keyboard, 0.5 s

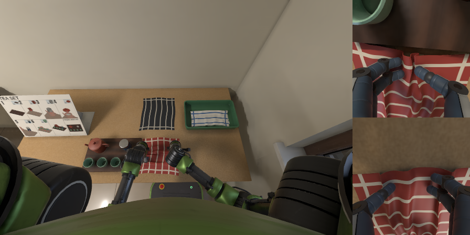R -6 878 221, 0 100 -1, 1 -1 -100, 58, tips 0 -37 145, 12 42 147, -12 35 147. L -192 880 217, 0 100 -2, -1 2 100, 18, tips 0 14 138, 12 -24 143, -12 -18 142. Base. Camera 1655, 0 87 49, 100 0 0

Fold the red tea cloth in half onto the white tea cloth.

R> x19 thumb 0 2 0 index 0 -3 0 middle 0 -2 -1 L> x7 thumb 0 8 8 index 0 -2 3 middle 0 -2 4
